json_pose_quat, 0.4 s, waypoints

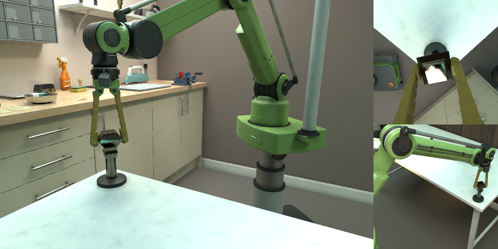R 800 419 123, 0 0 -100, 98 18 0, 61. Camera 791 1127 332, -27 -93 -24, -96 27 1
{"arm": {"position": [0.800, 0.419, 0.123], "rotation": [0.001, 0.641, 0.767, -0.001], "gripper": 0.061}}

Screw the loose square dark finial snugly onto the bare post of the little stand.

{"arm": {"position": [0.801, 0.419, 0.117], "rotation": [0.001, 0.884, 0.467, -0.002], "gripper": 0.046}}
